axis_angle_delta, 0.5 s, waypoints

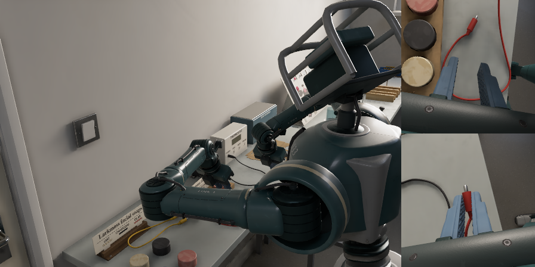R 362 -382 920, -2 -50 -87, -100 5 0, 11. L 427 -117 949, -4 -50 -87, -100 8 0, 28. Base. Camera -174 842 1604, 54 -75 -37, -82 -57 -4

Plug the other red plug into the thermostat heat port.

right position: -0.2 -3.9 0.2; rotation: -0.36 -0.63 0.69 0.8; gripper: 0.0
left position: -0.5 -5.0 -2.1; rotation: 0.00 0.00 -1.00 2.5
base: 0.0 0.0 0.0
